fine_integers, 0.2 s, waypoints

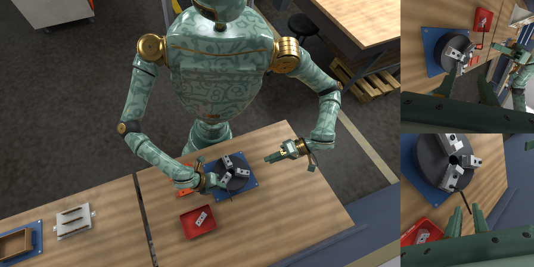R 464 40 170, -3 69 -73, -13 72 68, 21. L 352 241 224, 20 -74 -64, 17 -62 77, 42. Base. Camera 649 -25 1029, -45 -4 -89, -6 100 -1
46442,4043,17030,-2078,28897,11498,2086,35233,24059,22375,22514,3055,1352,4186,0,0,0

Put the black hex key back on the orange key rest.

47178,3839,15576,-1328,27442,14773,2086,35235,24065,22367,22520,3053,1352,4186,-1,6,0
